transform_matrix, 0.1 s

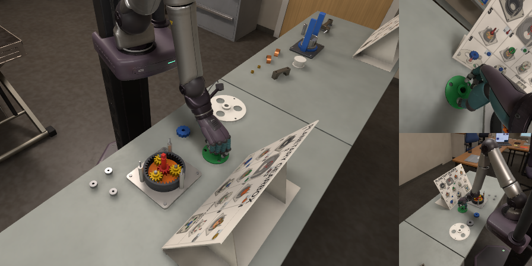R 474 76 802, 0 0 -100, 98 21 0, 29, tips 15 16 124, 15 78 125, 6 43 74, -10 40 66, -21 39 59. Base. Camera 941 -363 1518, -56 43 -71, 56 83 7
matrix: -0.205 0.979 0.001 0.474 0.979 0.205 0.001 0.076 0.001 0.001 -1.000 0.802; gripper: 0.029; thumb: 0.015 0.016 0.124; index: 0.015 0.078 0.125; middle: 0.006 0.043 0.074; ring: -0.010 0.040 0.066; little: -0.021 0.039 0.059
base: 0.000 0.000 0.000

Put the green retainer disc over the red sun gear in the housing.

matrix: -0.204 0.979 0.003 0.474 0.979 0.204 0.002 0.076 0.001 0.004 -1.000 0.799; middle: 0.006 0.044 0.074
